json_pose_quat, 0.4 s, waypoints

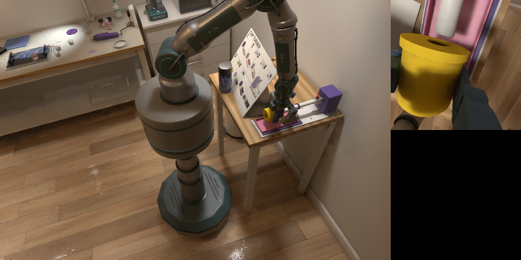R 432 -174 912, 2 12 -99, -5 -99 -12, 66. Base. Camera -131 -871 1843, 15 64 -75, 94 -34 -10
{"arm": {"position": [0.432, -0.174, 0.912], "rotation": [0.062, -0.998, 0.026, -0.008], "gripper": 0.066}, "base": [0.000, 0.000, 0.000]}

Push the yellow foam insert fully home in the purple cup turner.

{"arm": {"position": [0.440, -0.177, 0.911], "rotation": [0.062, -0.998, 0.026, -0.013], "gripper": 0.056}}
